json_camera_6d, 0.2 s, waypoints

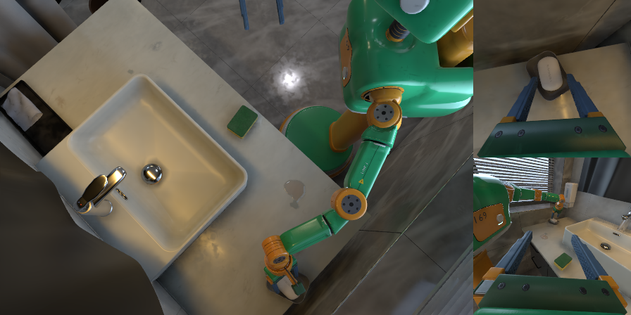R 71 -352 885, 15 99 -1, -99 15 0, 80. L 141 357 982, 22 61 76, -79 57 -23, 60. Camera 1109, -1 -19 -98
{"right": {"position": [0.071, -0.352, 0.885], "rotation": [-0.003, -0.010, -1.000, -0.988, 0.155, 0.001], "gripper": 0.080}, "left": {"position": [0.141, 0.357, 0.982], "rotation": [0.575, 0.551, -0.605, -0.788, 0.572, -0.227], "gripper": 0.060}}

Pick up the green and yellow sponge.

{"right": {"position": [0.071, -0.353, 0.885], "rotation": [-0.002, -0.011, -1.000, -0.988, 0.154, 0.000], "gripper": 0.080}, "left": {"position": [0.133, 0.341, 0.957], "rotation": [0.572, 0.556, -0.603, -0.791, 0.570, -0.223], "gripper": 0.060}}
